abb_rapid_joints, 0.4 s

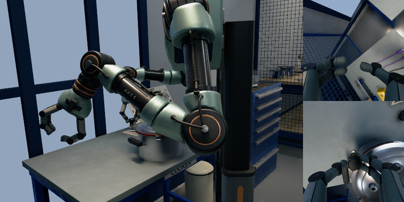R joints -18 39 125 38 -100 163, 323 -342 192, 0 0 -100, -78 -62 0, 27, tips 0 -22 145, 12 22 146, -12 22 147. L joints -12 28 141 19 -90 21, 438 281 319, 58 0 -81, -81 0 -58, 25, tips 0 22 130, 12 -20 131, -12 -20 130. Torso joints 943. Base. Camera 116 968 556, 7 -98 -20, -100 -7 -4
T_ROB_R: MoveAbsJ [-17.9,39.1,124.8,37.5,-99.8,163.0], vmax, fine, tool0;
T_ROB_R: g_MoveTo 27.2;
T_ROB_R: Set_thumb [0.0,-22.2,145.0];
T_ROB_R: Set_index [11.5,22.2,146.2];
T_ROB_R: Set_middle [-11.5,22.0,146.8];
T_ROB_L: MoveAbsJ [-11.6,27.9,140.9,18.7,-90.2,21.2], vmax, fine, tool0;
T_ROB_L: g_MoveTo 24.8;
T_ROB_L: Set_thumb [0.0,21.7,129.9];
T_ROB_L: Set_index [11.5,-20.4,130.5];
T_ROB_L: Set_middle [-11.5,-20.0,130.1];
Set_torso [943.4];
Set_base [0.0,0.0,0.0];

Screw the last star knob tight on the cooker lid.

T_ROB_R: MoveAbsJ [-17.8,39.0,124.9,37.5,-100.0,165.2], vmax, fine, tool0;
T_ROB_R: g_MoveTo 12.9;
T_ROB_R: Set_thumb [0.0,-20.7,144.5];
T_ROB_R: Set_index [11.5,19.6,145.7];
T_ROB_R: Set_middle [-11.5,19.4,146.3];
T_ROB_L: MoveAbsJ [-11.6,28.1,140.9,18.8,-90.1,21.4], vmax, fine, tool0;
T_ROB_L: Set_thumb [0.0,22.4,129.9];
T_ROB_L: Set_index [11.5,-20.5,130.4];
T_ROB_L: Set_middle [-11.5,-20.1,130.0];
Set_base [0.0,0.1,0.0];
